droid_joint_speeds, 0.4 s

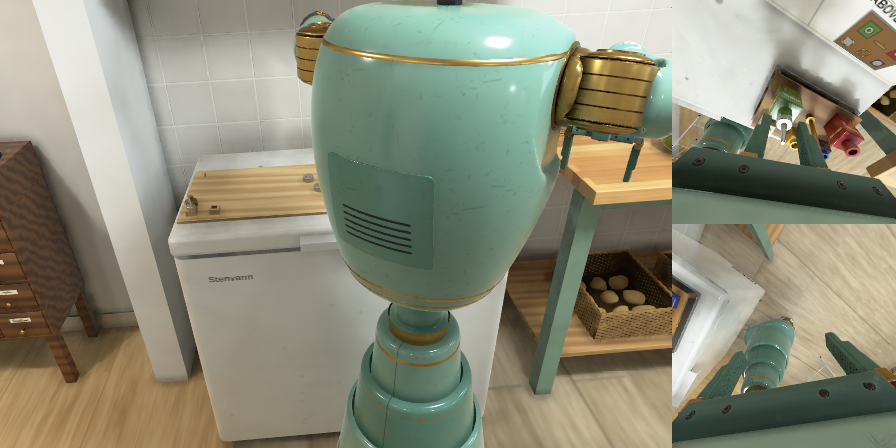R joints 76 54 -79 128 119 -115 111, 354 -210 199, 0 0 -100, 0 -100 0, 110. L joints 91 45 -105 101 118 -83 133, 436 196 137, -10 -14 -99, 82 -57 0, 35. Torso joints 418. Base. Camera -722 -341 673, 68 51 -52, 58 -81 -4

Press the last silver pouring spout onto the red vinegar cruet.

[0.00, 0.00, 0.00, 0.00, 0.00, 0.00, 0.00, 0.00, 0.23, 0.33, 0.04, 0.07, 0.27, -0.30, -0.20, 0.68, 0.000, 0.000, 0.000, 0.000]
